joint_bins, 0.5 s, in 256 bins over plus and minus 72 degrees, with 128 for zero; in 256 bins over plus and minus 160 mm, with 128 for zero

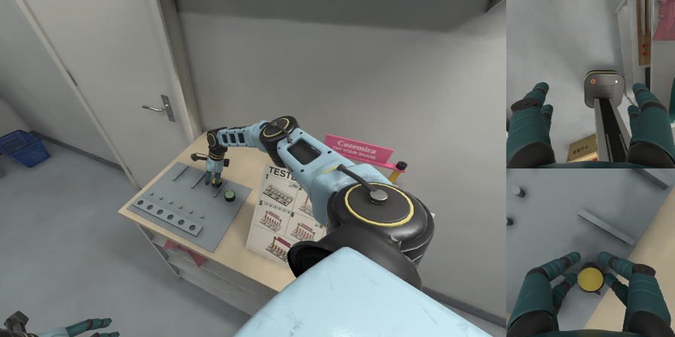R joints 75 41 -109 41 118 -53 37, 601 -392 38, 19 18 -97, 70 -72 0, 23, tips 19 -21 129, 19 18 129, -19 28 131, -19 -27 131. L joints 49 47 -67 120 -118 96 -24, 383 150 119, 0 0 -100, 0 -100 0, 112, tips 19 66 131, 19 -66 131, -19 -66 131, -19 66 131. Torso joints 813. Base. Head -50 45. Camera 107 -64 666, 45 -55 -70, -77 -64 0

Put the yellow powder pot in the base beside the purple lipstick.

138 145 125 152 126 126 127 74 128 125 129 128 133 130 128 132 130 128 125 130 128 128 128 128 128 128 128 255 128 128 128 128 128 128 128 128 128 128 128 128 129 128 128 128 128 128
